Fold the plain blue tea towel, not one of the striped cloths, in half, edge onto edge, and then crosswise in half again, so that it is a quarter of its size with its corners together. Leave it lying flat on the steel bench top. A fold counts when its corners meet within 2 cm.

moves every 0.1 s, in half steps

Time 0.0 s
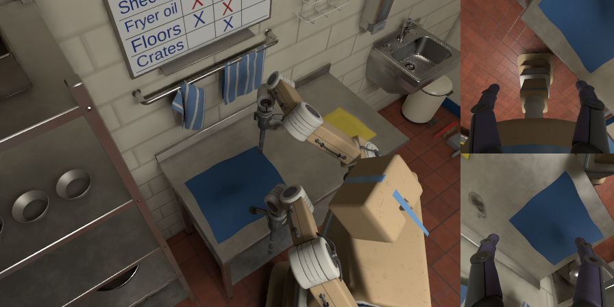C555 R520786467500600500479500402126t500426646i500574647e544703417 L523785366500600500521500598126t500575646i500426647e536695310

R502496496 L502498496
R503500498 L502502496
R503510498e495518503 L502510496e494518502
R503522498e492536503 L502522499e491534501
R501534497e492548503 L502534499e491546501
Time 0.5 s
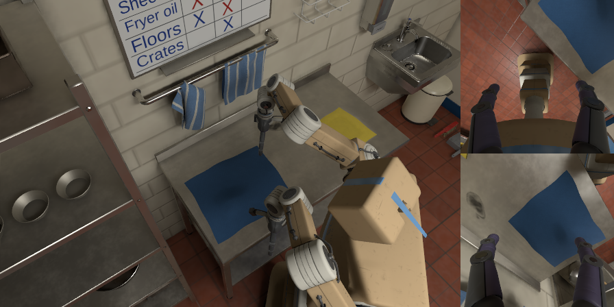C555 R520790467500600500479500402126t500426646i500574647e543707417 L523789366500600500521500598126t500575646i500426647e535699310

R501544497e491554501 L502544496e489550502
R502554496e487560502 L502554496e486556504
R502548496e489556502 L502548496e488552503
R503538498e494548502 L503540498e492546503
R503538498e494546502 L503540498e494546502
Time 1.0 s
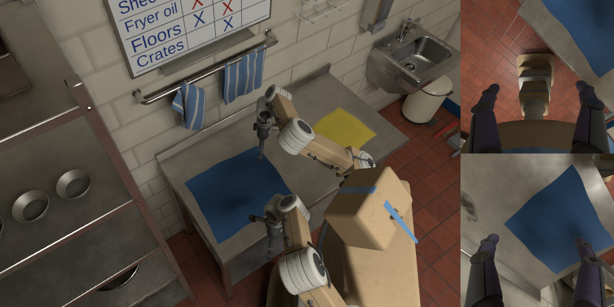C555 R520803467500600500479500402126t500426646i500574647e541721417 L524802366500600500521500598126t500575646i500426647e532712311

R502536496e495546503 L502538496e495546503
R502536496e495546503 L501536497e496544501
R503538498e494548502 L501538497e494546502
R503540498e492548503 L502540496e494548502
R501538497e495546503 L503538498e494546502
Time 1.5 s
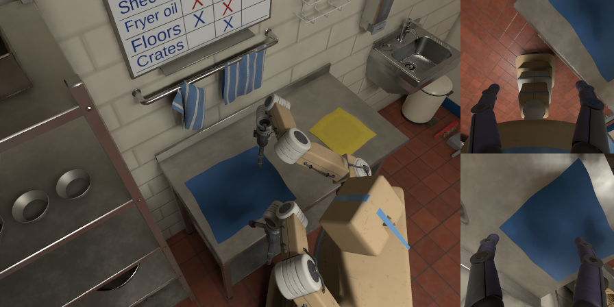C555 R520814467500600500479500402126t500426646i500574647e539733416 L523813366500600500521500598126t500575646i500426647e531723311

R501540497e492548503 L503540498e494546502
R503538498e492548503 L501540497e494546502
R503534498e494546502 L501536497e494544502
R502536496e492548503 L503538498e492546503
R502536496e492548503 L503536498e492546503
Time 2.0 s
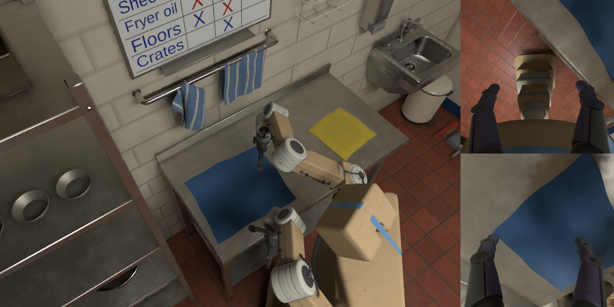C555 R520825467500600500479500402126t500426646i500574647e538745416 L524824366500600500521500598126t500575646i500426647e529735311

R503530498e495546503 L502530496e496544501
R502516499e496536505 L501518497e497534499
R502504499e495522503 Le497518502
L503500498
hold
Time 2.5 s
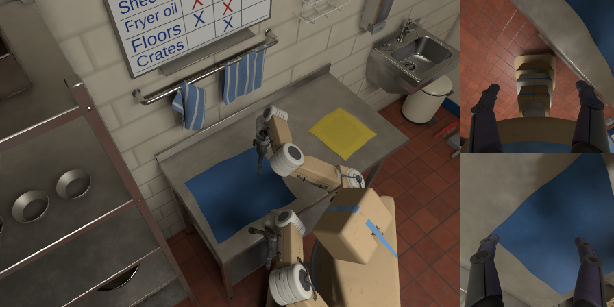C555 R520828467500600500479500402126t500426646i500574647e537753416 L524828366500600500521500598126t500575646i500426647e528742310

hold
hold
R495500489499484503500t500505500i500494500e503498501
R488504482498470504500t500512500i500488500e506492498
R483506478496464505500t500511500i500489500e507490500
R483506478497462507500t500509499i500491499e507490503
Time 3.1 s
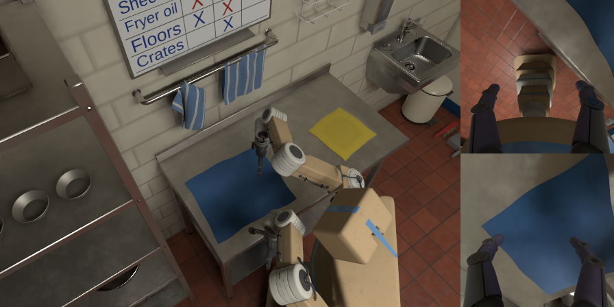C555 R518829464498600498497498400110t500436646i500563647e538751415 L524828366500600500521500598126t500575646i500426647e528742310

R483506478497462507500t500500501i500496501e507490503
R483504478496462505500t500510502i500481502e506490506
R483504478496464505500t500500499i500499500e507490510
R484506479497464507500t500501499e507492510
R484506479496464508500t500501499i500498499e505494511
